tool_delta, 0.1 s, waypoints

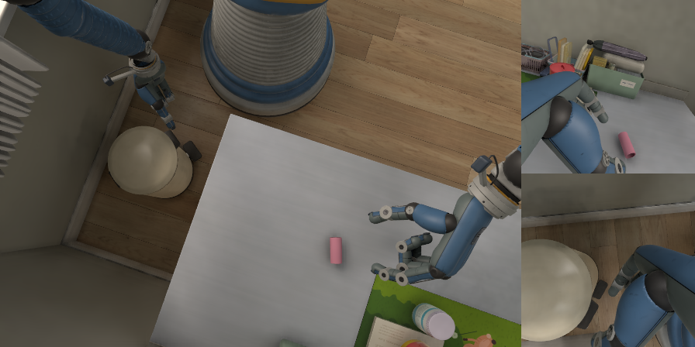R -321 1246 340, 36 64 -68, -41 76 50, 55, tips 26 19 198, 26 130 199, 11 70 119, -18 65 106. L 269 809 -60, -72 70 -1, -1 0 100, 55, tips 27 -20 198, 27 -130 200, 10 -70 120, -19 -64 106. Camera 1659, 1 99 12, 100 -1 0

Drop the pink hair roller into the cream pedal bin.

R502505510500500500501t500499500i501501500m500500499r500500499 L499499501500500500509t500509500i500491500m500500500r500500501
